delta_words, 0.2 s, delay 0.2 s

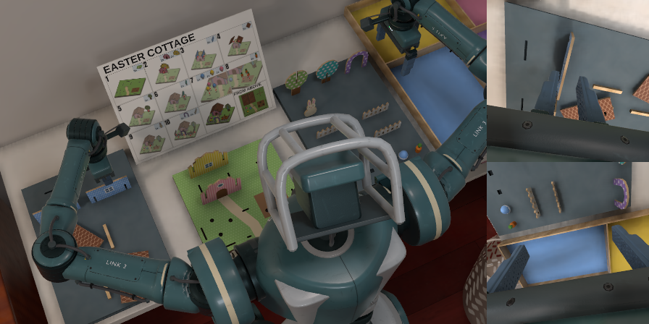R 316 1367 1031, 0 100 0, -41 0 91, 110. L -401 1483 765, 1 100 0, 42 0 -91, 24. Base. Camera 1614, -4 88 47, 100 4 0

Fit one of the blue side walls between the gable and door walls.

R down 1 L left 8 down 21 tipaway 0 B500500500
